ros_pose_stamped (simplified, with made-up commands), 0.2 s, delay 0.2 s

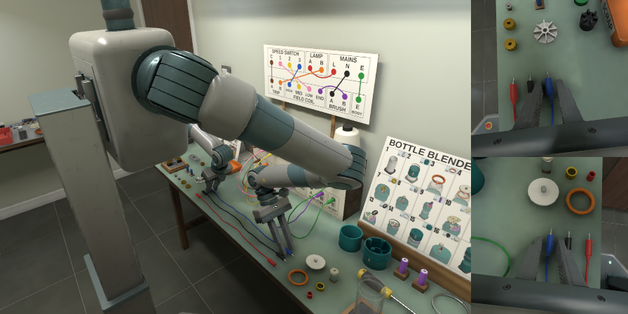R 388 -181 836, 0 -50 -86, -100 0 0, 27. L 389 311 836, 0 51 -86, 100 0 0, 27. Camera -159 -741 1592, 49 74 -45, 81 -58 -7
right_pose: {position: {x: 0.3885, y: -0.1810, z: 0.8364}, orientation: {x: 0.681, y: -0.684, z: 0.185, w: 0.185}}
right_gripper: {position: 0.0272}
left_pose: {position: {x: 0.3887, y: 0.3114, z: 0.8364}, orientation: {x: -0.683, y: -0.682, z: -0.186, w: 0.185}}
left_gripper: {position: 0.0272}

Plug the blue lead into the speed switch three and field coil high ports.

right_pose: {position: {x: 0.3886, y: -0.1817, z: 0.8358}, orientation: {x: 0.684, y: -0.681, z: 0.186, w: 0.185}}
right_gripper: {position: 0.0003}
left_pose: {position: {x: 0.3885, y: 0.3119, z: 0.8365}, orientation: {x: -0.683, y: -0.682, z: -0.186, w: 0.184}}
left_gripper: {position: 0.0003}
